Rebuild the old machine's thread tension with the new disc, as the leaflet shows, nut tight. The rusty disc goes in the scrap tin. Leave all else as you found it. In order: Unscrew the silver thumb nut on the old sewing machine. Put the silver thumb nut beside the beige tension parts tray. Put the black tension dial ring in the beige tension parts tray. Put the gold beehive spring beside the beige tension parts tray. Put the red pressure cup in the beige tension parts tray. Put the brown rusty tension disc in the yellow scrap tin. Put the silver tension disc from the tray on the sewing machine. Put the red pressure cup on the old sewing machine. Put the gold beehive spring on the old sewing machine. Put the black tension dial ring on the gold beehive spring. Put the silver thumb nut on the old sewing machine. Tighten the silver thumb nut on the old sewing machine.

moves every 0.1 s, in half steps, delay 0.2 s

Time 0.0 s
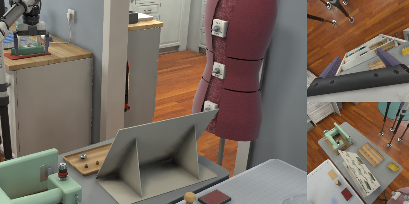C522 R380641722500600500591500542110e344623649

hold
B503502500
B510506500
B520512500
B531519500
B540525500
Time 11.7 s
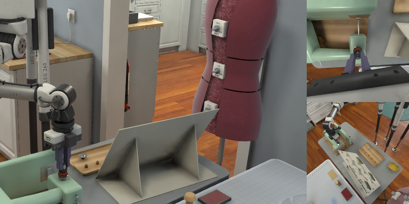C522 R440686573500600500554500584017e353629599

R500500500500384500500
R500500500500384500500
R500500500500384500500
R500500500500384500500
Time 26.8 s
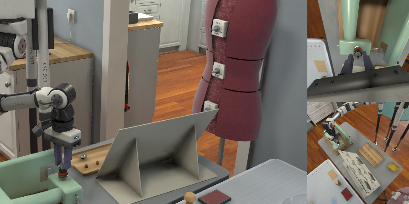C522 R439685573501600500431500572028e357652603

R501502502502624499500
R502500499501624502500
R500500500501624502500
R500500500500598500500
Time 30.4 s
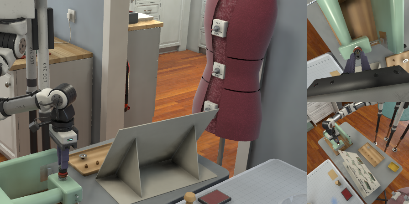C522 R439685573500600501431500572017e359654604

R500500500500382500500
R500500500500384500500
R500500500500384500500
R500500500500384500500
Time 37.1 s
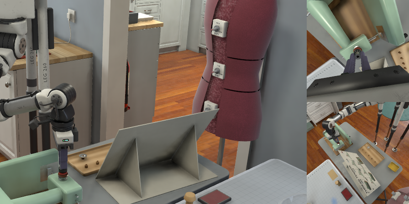C522 R439685573501600501448499586017e359656605

R498500501500384500500
R498500501500382500500
R500500500500382500500
R500500500500384500500
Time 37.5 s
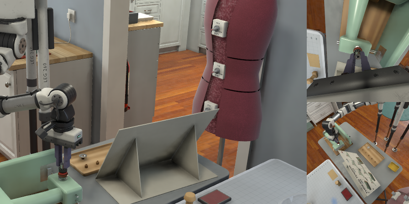C522 R439685573500600501402500519017e358651603

R500500500500384500500
R500500500500384500500
R500500500499404498500
R500500500499448498500
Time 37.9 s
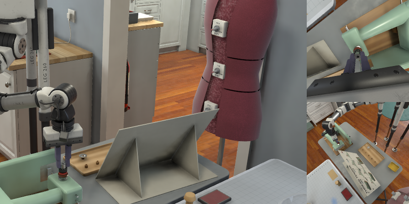C522 R439685573499600501420500439017e356647602

hold
hold
R500498500500500500500e498492499
R500496500e497486497
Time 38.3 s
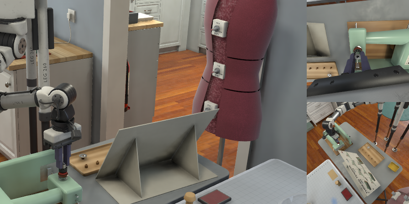C522 R439685573500600500436500423017e356646602

Re497486497
hold
hold
R500500500500500500511
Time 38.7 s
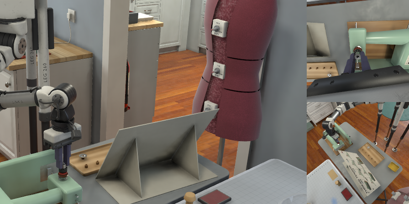C522 R439685573499600500437500423017e355644601

hold
hold
hold
hold
hold
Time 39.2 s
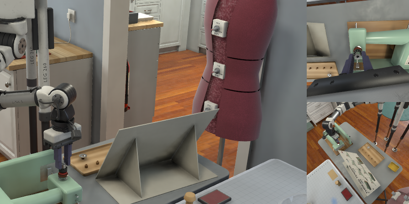C522 R439685573499600500437500423028e355644601

hold
R500500500500518500500
R500500500500564500500
R500500500500604500500
R500500500500622500500
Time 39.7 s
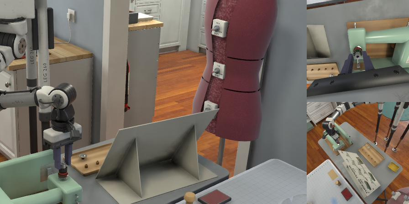C522 R439685573500600500423500436028e356645602

R500500500500626500500
R500500500500626500500
R502500499500624500500
R502500499500624500500
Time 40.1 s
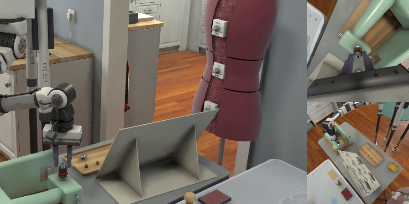C522 R439685573500600501402500520028e358652603

R500502500501624502500
R500500500500624500500
R500500500500626500500
R500500500500626500500
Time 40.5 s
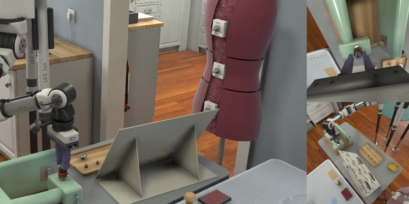C522 R439685573501600500454500589028e361659606

R500502500502624499500
R500500500500624500500
R500500500500606500500
R500500500500560500500
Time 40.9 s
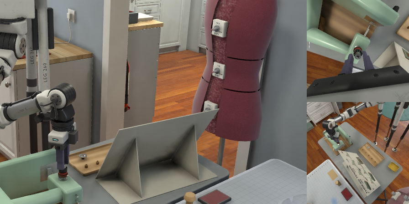C522 R439685573501600500541500591028e363663608

hold
hold
R500498500500500500500
hold
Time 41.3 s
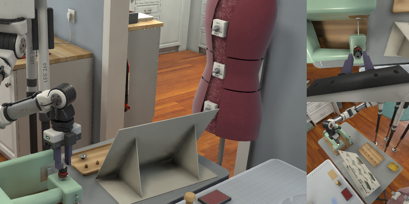C522 R439685573501600500563500577028e363663608

R500500500
hold
hold
R500500500500500500497
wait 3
R501500502500500500497
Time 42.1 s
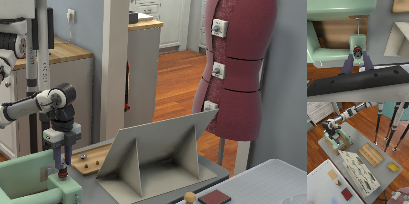C522 R439685573501600500564500577027e363663607

hold
R500500500500500500497
hold
R500500500500500500497
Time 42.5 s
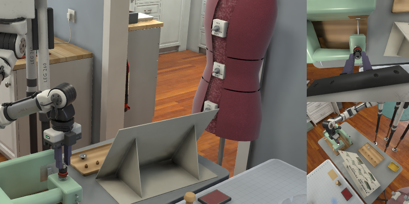C522 R439685573501600500564500577019e363663608

hold
R500500500500500500497
hold
hold
R500500500500500500497
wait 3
R500500500500482500500
R500500500500440500500
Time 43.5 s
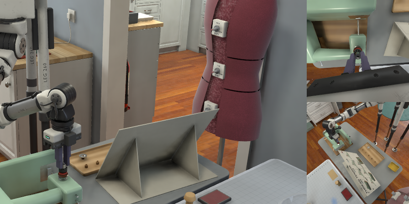C522 R439685573501600499564500577017e363663608

R500500500500402500500
R500500500500386500500
R500500500500384500500
R500500500500384500500
